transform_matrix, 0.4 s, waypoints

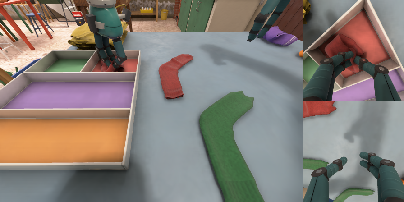R 535 -299 107, 0 -1 -100, 67 -74 1, 30, tips 0 -24 145, 12 23 146, -12 23 146. L 508 120 29, 8 10 -99, -61 -78 -13, 0, tips 0 8 143, 12 -8 145, -12 -8 145. Base. Head 0 49. Camera 186 0 212, 66 0 -75, 0 -100 0
right matrix: 0.744 0.668 0.005 0.535 0.668 -0.744 -0.005 -0.299 0.000 0.007 -1.000 0.107; gripper: 0.030; thumb: 0.000 -0.024 0.145; index: 0.012 0.023 0.146; middle: -0.012 0.023 0.146
left matrix: 0.790 -0.608 0.076 0.508 -0.613 -0.784 0.101 0.120 -0.002 -0.126 -0.992 0.029; gripper: 0.000; thumb: 0.000 0.008 0.143; index: 0.012 -0.008 0.145; middle: -0.012 -0.008 0.145
base: 0.000 0.000 0.000
head: -0.002 0.852

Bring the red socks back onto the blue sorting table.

right matrix: 0.744 0.669 0.005 0.535 0.669 -0.744 -0.005 -0.299 0.000 0.007 -1.000 0.107
left matrix: 0.490 -0.872 -0.003 0.537 -0.872 -0.490 0.001 0.120 -0.003 0.002 -1.000 0.163; thumb: 0.000 0.004 0.142; index: 0.012 -0.004 0.144; middle: -0.012 -0.004 0.144
